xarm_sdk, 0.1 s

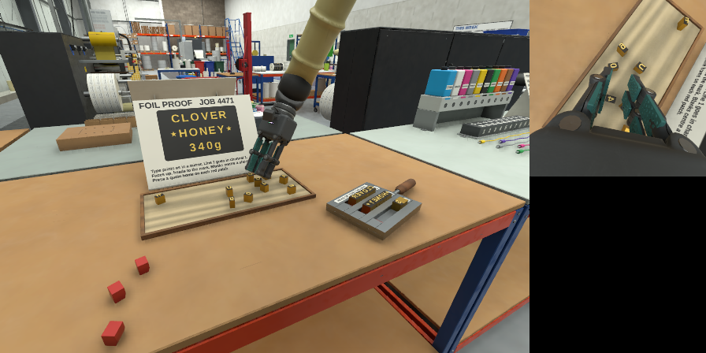R 719 -255 942, -6 54 -84, 99 11 0, 29. Base. Camera 225 105 1210, 72 -55 -43, -61 -80 0
arm.set_servo_cartesian([718.6, -254.8, 941.7, 179.7, -32.9, 96.7])
arm.set_gripper_position(217)
base.move(0.0, 0.0, 0.0)

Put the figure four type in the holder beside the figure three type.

arm.set_servo_cartesian([718.3, -255.2, 939.3, 179.5, -32.9, 96.7])
